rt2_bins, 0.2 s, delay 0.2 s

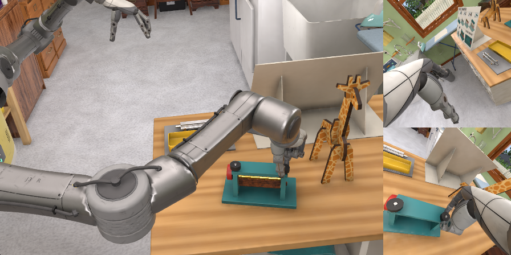R 816 -168 110, 0 0 -100, 64 77 0, 14, tips 15 30 134, 17 71 136, 7 48 68, -11 47 60. L 490 464 266, 0 0 -100, -100 0 0, 104, tips 9 10 133, 25 -112 135, 6 -113 135, -11 -113 131. Camera 510 -903 758, 10 83 -55, 98 -17 -8

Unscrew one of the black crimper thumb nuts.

0 128 128 128 128 128 128 213 129 129 128 128 128 128 128 128 131 128 128 130 128 128 128 128 128 128 0 128 128 128 128 128 128 128 128 128 128 128 128
